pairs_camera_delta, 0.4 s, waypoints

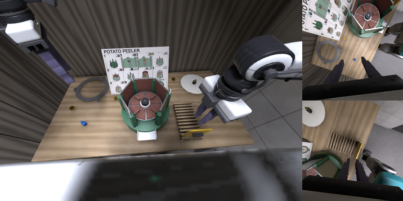R 193 69 396, 0 55 83, 27 80 -53, 22. L -312 -101 376, 0 56 83, 56 69 -46, 70. Base. Head -3 56. Camera 600, 0 -56 -83

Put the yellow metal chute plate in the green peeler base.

R: position x=+29 y=+33 z=+18 rotation rx=-0.7 ry=+6.0 rz=+8.6 | L: position x=+0 y=+0 z=+0 rotation rx=+0.0 ry=+0.0 rz=+0.0 | base forward=+0 left=+0 turn_left=+0.0 | head pan=+0.1 tilt=+0.0
